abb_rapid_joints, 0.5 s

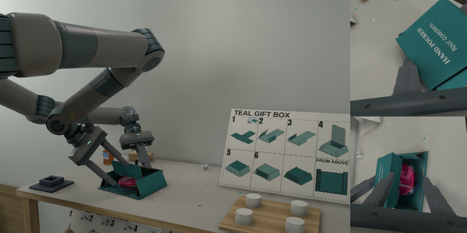R joints 94 -9 -128 117 -126 93 43, 512 21 77, 64 -23 -73, -76 -14 -63, 67. L joints 59 27 -67 67 104 -69 104, 675 63 37, -12 -68 -72, -98 19 -2, 0. Torso joints 747. Base. Camera -81 -884 421, 68 72 -15, 73 -69 -1
T_ROB_R: MoveAbsJ [94.3,-9.2,-128.2,117.2,-126.1,92.7,43.0], vmax, fine, tool0;
T_ROB_R: g_MoveTo 67.0;
T_ROB_L: MoveAbsJ [58.5,27.3,-67.0,67.4,103.6,-69.3,104.3], vmax, fine, tool0;
T_ROB_L: g_MoveTo 0.0;
Set_torso [746.6];
Set_base [0.0,0.0,0.0];

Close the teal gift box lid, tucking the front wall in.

T_ROB_R: MoveAbsJ [94.4,-8.2,-128.3,114.4,-125.9,90.2,39.6], vmax, fine, tool0;
T_ROB_R: g_MoveTo 70.4;
T_ROB_L: MoveAbsJ [58.2,27.2,-67.1,68.9,104.8,-70.6,104.3], vmax, fine, tool0;
T_ROB_L: g_MoveTo 0.4;
